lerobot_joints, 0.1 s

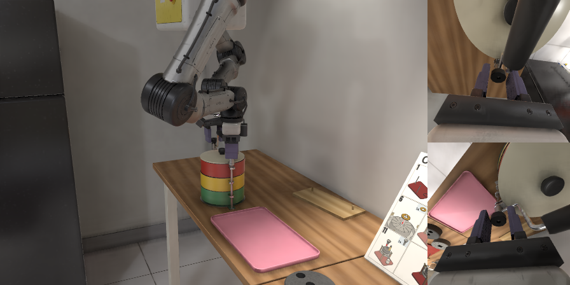R joints -38 8 -39 122 -17 -87 65, 81 -66 191, 0 0 -100, 46 89 0, 33. L joints 46 24 -133 126 20 -79 -145, 93 110 195, 0 0 -100, -100 4 0, 33. Torso joints 622. Base. Camera -415 -1140 562, 36 89 -27, 93 -38 -1
{"right_j1.pos": -37.9, "right_j2.pos": 8.3, "right_j3.pos": -39.1, "right_j4.pos": 122.1, "right_j5.pos": -17.5, "right_j6.pos": -87.2, "right_j7.pos": 64.9, "right_grip.pos": 35, "left_j1.pos": 46.0, "left_j2.pos": 23.9, "left_j3.pos": -133.4, "left_j4.pos": 125.9, "left_j5.pos": 19.6, "left_j6.pos": -78.6, "left_j7.pos": -144.6, "left_grip.pos": 35, "t1.pos": 621.9, "forward.pos": 0.0, "left.pos": 0.0, "turn_left.pos": 0.0}

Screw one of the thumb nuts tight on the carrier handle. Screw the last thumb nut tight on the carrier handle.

{"right_j1.pos": -31.9, "right_j2.pos": 14.9, "right_j3.pos": -46.6, "right_j4.pos": 122.2, "right_j5.pos": -13.5, "right_j6.pos": -89.6, "right_j7.pos": 48.7, "right_grip.pos": 35, "left_j1.pos": 39.3, "left_j2.pos": 28.9, "left_j3.pos": -125.3, "left_j4.pos": 126.0, "left_j5.pos": 17.7, "left_j6.pos": -81.4, "left_j7.pos": -127.1, "left_grip.pos": 35, "t1.pos": 621.6, "forward.pos": 0.0, "left.pos": 0.0, "turn_left.pos": 0.0}
